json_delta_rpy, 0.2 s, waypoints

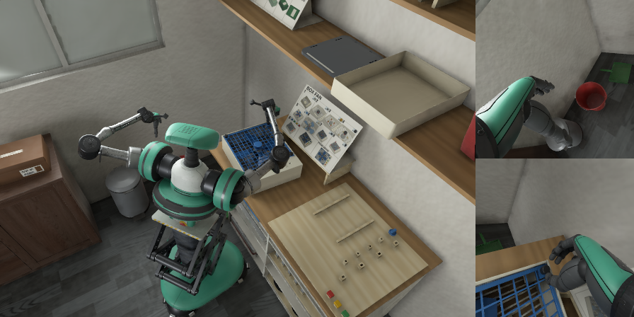R 735 -143 927, 0 0 -100, 100 7 0, 26, tips 15 27 124, 24 67 125, 6 67 126, -10 40 66, -21 39 59. L 366 405 946, 1 1 -100, -90 -43 -1, 96, tips 15 12 123, 21 -106 124, 4 -106 125, -13 -107 122, -28 -104 102. Base. Camera -723 -632 2271, 60 29 -74, 43 -90 -1

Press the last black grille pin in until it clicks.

{"right": {"position": {"x": 11.2, "y": -0.2, "z": -5.0}, "rotation": {"roll": 0.4, "pitch": 0.4, "yaw": 0.0}, "grip": 0.26, "thumb": {"thumb_x": 0.1, "thumb_y": -0.2, "thumb_z": 0.0}, "index": {"index_x": 0.0, "index_y": 0.1, "index_z": 0.0}, "middle": {"middle_x": 0.0, "middle_y": 0.1, "middle_z": 0.0}, "ring": {"ring_x": 0.0, "ring_y": 0.0, "ring_z": 0.1}, "little": {"little_x": 0.5, "little_y": 0.0, "little_z": -0.5}}, "left": {"position": {"x": 0.3, "y": -0.1, "z": -1.6}, "rotation": {"roll": -0.3, "pitch": -0.2, "yaw": -0.3}}, "base": {"forward": 0.1, "left": -0.1, "turn_left": 0.0}}
